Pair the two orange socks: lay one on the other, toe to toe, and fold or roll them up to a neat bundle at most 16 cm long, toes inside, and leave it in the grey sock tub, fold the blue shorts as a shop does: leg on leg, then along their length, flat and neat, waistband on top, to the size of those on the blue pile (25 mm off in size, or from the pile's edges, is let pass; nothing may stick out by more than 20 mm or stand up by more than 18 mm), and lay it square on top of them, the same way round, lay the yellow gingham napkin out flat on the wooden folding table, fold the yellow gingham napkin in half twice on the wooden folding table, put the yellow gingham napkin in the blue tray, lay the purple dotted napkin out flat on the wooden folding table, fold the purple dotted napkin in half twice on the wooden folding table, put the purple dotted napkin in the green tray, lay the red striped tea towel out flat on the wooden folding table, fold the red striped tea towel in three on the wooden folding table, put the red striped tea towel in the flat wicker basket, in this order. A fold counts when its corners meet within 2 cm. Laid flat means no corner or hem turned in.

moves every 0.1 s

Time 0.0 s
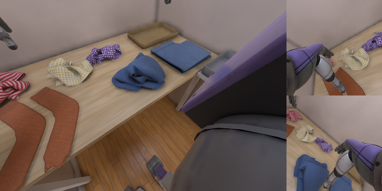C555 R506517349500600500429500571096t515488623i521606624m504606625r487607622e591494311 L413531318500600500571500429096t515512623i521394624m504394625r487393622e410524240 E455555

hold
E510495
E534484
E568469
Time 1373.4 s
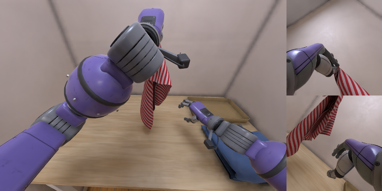C535 R552592342475574562472433569050t515515624i524580625m506580625r490540566e616573236 L511510346515547587492588454000t516459623i524449625m507448624r490457556e443557296 E500535

hold
hold
hold
hold
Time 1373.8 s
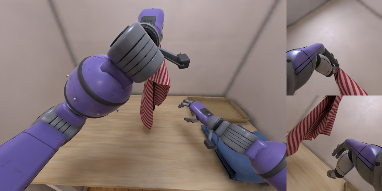C535 R552592342475574562472433569050t515515624i524580625m506580625r490540566e616573236 L511510346515547587492588454000t516459623i524449625m507448624r490457556e443557296 E500535

hold
hold
hold
hold
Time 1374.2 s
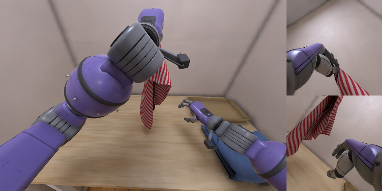C535 R552592342475574562472433569050t515515624i524580625m506580625r490540566e616573236 L511510346515547587492588454000t516459623i524449625m507448624r490457556e443557296 E500535

hold
hold
hold
hold
hold
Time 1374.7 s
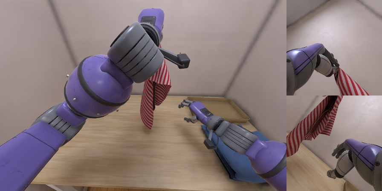C535 R552592342475574562472433569050t515515624i524580625m506580625r490540566e616573236 L511510346515547587492588454000t516459623i524449625m507448624r490457556e443557296 E500535

hold
hold
hold
hold
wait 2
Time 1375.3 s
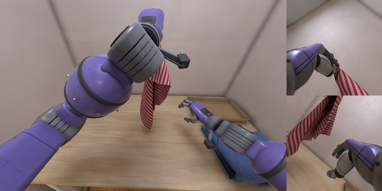C535 R552592342475574562472433569050t515515624i524580625m506580625r490540566e616573236 L511510346515547587492588454000t516459623i524449625m507448624r490457556e443557296 E500535

hold
hold
hold
R499499500498500503500 L500498500500501500500
R499499499497499506500 L500496500501503500500
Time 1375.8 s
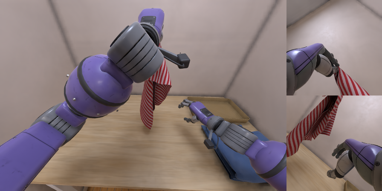C535 R552592342474575561473433570050t515515624i524580625m506580625r490540566e616572236 L511510346516547587492588454000t516459623i524449625m507448624r490457556e443557296 E500535

R499498499495498509500 L499494501501505500500
R498498499493498512500 L499494501501506499500
R498498499493498513500 L499492501502506499500
R498498498493498514500 L500492501502507499500
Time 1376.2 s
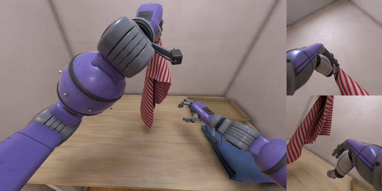C535 R550591341460574554482436575050t515515624i524580625m506580625r490540566e618569237 L511507347523545586489589457000t516459623i524449625m507448624r490457556e440557295 E500535

R498498498493498514500 L500492501502507499500
R498498499492498513500 L499492501502506499500
R497498499492497513500 L500492501501507500500
R498498498493497514500 L500491501501507500500
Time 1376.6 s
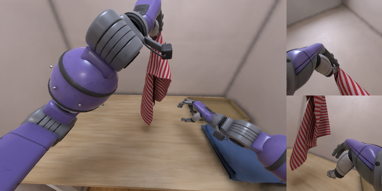C535 R549590340444570544491442581050t515515624i524580625m506580625r490540566e619565238 L512503347532543584485590460000t516459623i524449625m507448624r490457556e437556295 E500535

R498499498493498514500 L499491502502506499500
R497499498492498513500 L499492501502506499500
R497499499492498513500 L500493501502507499500
R497499499493498513500 L499492501502507499500
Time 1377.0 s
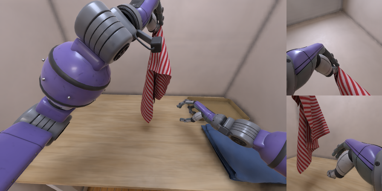C535 R547589339429562534500451587050t515515624i524580625m506580625r490540566e621560241 L512500348540540582482592464000t516459623i524449625m507448624r490457556e433555295 E500535

R496499499493498513500 L499493502501507499500
R495500500493498513500 L500492502501507499500
R493501501493498513500 L500492501502506499500
R490501501493497513500 L499492501502506499500
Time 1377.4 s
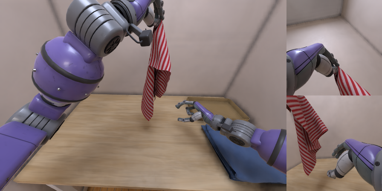C535 R544589339417549526506461592050t515515624i524580625m506580625r490540566e621556244 L512496348549538579480593468000t516459623i524449625m507448624r490457556e430554294 E500535

R489501502493497513500 L499492501501507499500
R489501502492498513500 L500491501501507499500
R489502502492498513500 L500491501501507499500
R489502502493498514500 L500492502502507499500
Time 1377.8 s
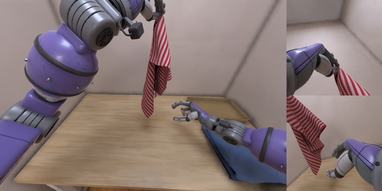C535 R539589339408535518509473596050t515515624i524580625m506580625r490540566e619556249 L512493348557536574478593471000t516459623i524449625m507448624r490457556e427552294 E500535

R489502502493498514500 L499493502502507499500e491492498
R489502502493498513500 L499493502501506499500e491491499
R489501502493498513500 L500492501501507498500
R489502501492498513500 L500493501501507498500
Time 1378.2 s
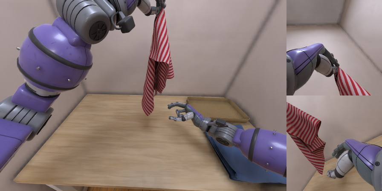C535 R534589340402517512510486598050t515515624i524580625m506580625r490540566e617559253 L512489349565534568477594475000t516459623i524449625m507448624r490457556e424548293 E500535

R488501502492498513500 L500491501502507499500
R488502502493498513500 L500492501501506499500
R491502501495498511500 L499493501501505499500
R494501500496499508500 L500495501501504499500
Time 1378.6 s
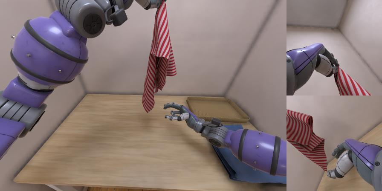C535 R529589340400500508508497600050t515515624i524580625m506580625r490540566e613562257 L512486349571531563477595479000t516459623i524449625m507448624r490457556e422544293 E500535

R497500500
R499500500499500501500 L500499500
hold
hold
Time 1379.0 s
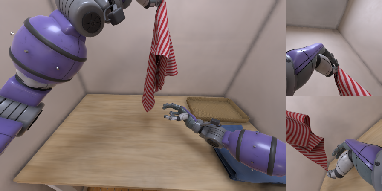C535 R529589340400496508508500600050t515515624i524580625m506580625r490540566e613563257 L512485349572531562477595480000t516459623i524449625m507448624r490457556e421544293 E500535

hold
hold
hold
hold
hold
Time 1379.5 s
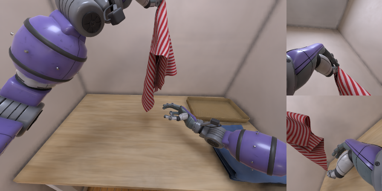C535 R529589340400496508508500600050t515515624i524580625m506580625r490540566e613563257 L512485349572531562477595480000t516459623i524449625m507448624r490457556e421544293 E500535

hold
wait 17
R498500502t500496500i500503500m500503500
R495500504t500495500i500505500m500505500
R492500506
